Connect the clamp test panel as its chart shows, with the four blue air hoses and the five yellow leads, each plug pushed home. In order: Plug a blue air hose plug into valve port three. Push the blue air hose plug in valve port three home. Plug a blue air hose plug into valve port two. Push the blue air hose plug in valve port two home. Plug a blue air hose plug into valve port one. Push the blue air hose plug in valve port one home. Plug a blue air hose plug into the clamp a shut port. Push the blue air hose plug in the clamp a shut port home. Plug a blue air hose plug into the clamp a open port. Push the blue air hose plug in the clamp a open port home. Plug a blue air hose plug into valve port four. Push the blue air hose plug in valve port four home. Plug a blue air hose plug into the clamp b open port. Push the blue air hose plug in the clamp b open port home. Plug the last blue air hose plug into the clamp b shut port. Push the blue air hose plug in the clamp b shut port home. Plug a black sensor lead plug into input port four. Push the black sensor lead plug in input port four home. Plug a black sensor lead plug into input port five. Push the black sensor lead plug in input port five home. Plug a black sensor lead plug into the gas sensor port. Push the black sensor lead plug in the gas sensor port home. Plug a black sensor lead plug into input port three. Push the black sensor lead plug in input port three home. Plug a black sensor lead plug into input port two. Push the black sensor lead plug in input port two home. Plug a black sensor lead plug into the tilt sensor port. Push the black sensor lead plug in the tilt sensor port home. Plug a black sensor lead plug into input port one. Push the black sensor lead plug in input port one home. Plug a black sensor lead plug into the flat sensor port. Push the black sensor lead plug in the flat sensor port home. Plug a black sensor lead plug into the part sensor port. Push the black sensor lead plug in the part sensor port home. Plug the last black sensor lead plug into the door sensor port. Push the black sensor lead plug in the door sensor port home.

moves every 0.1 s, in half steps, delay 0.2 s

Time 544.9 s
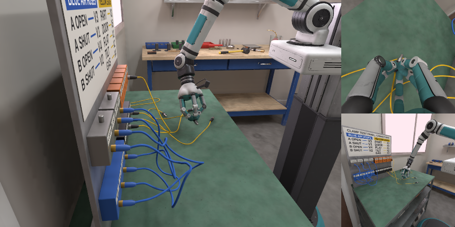C527 R529613451515579441403525509004t500490640i508497639m505506640r496512642l489491642e571477493

R514472459514538499500
R511472459514540499500
R508474455513540500500
R504476454512538503500
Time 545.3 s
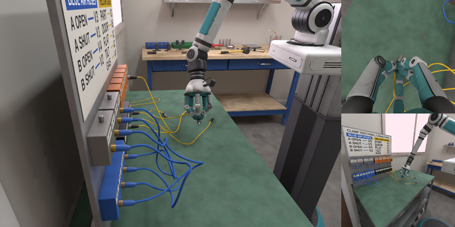C527 R532607442500586448411524540004t500490640i508497639m505506640r496512642l489491642e579465485

R501478453514538505500
R500480454512540506500
R497484454509540505500
R494488454509540505500
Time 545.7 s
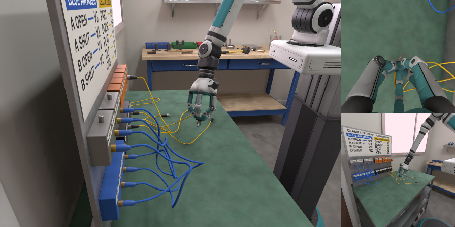C527 R532602432484590460427517566004t500490640i508497639m505506640r496512642l489491642e588457476

R490492455506542508500
R488494456505542509500
R486494460500540510500t500514491i480507485m487483484r514475479l525515479
R480494462499540511500
